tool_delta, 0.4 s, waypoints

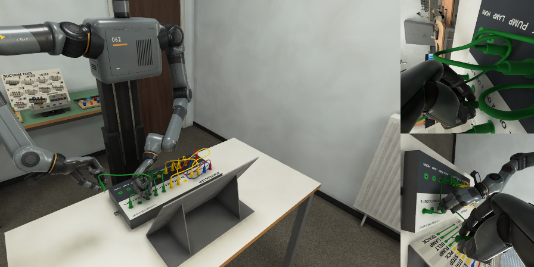R -330 537 641, 71 67 -21, 28 1 96, 5, tips 17 35 123, 24 57 125, 6 56 125, -14 43 56. L -208 682 761, 39 76 -52, 80 1 60, 2, tips 15 -37 123, 24 -58 125, 6 -53 124, -14 -43 56. Base. Camera 763, 1 46 89, 100 -2 0

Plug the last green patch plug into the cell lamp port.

R500499501500500500495t501509497i500496499m500494497r500500500 L508502510499501501498t505475489i499515494m500512493r500500501 B500500500
